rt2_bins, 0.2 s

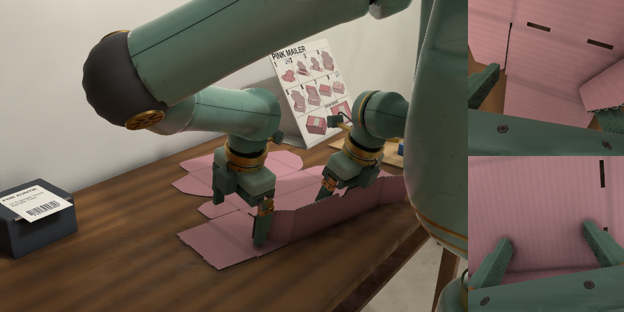R 333 -37 17, 36 0 -93, -1 -100 0, 89. L 392 162 35, 22 -9 -97, -97 8 -23, 110. Base. Camera -165 675 463, 69 -62 -38, -67 -74 0

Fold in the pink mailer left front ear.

0 128 128 128 128 128 128 47 131 126 128 125 132 128 0 128 128 128
